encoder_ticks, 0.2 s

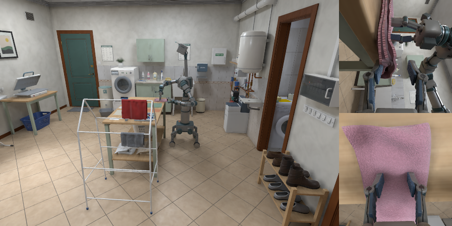R joints 82 11 -90 96 -108 88 86, 451 48 849, 11 0 -99, -1 -100 0, 49. L joints -32 25 -20 131 -56 8 -27, 323 77 855, 79 -61 6, -5 3 100, 52. Torso joints 323. Base. Camera 43 3288 1711, 7 -94 -32, -100 -7 0
2978,2170,1022,3137,819,3051,3025,49,1687,2330,1822,3543,1413,2137,1739,52,323,0,0,2048

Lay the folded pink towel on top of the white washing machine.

2977,2170,1021,3138,820,3051,3025,49,1697,2338,1816,3545,1414,2126,1745,52,323,0,0,2048
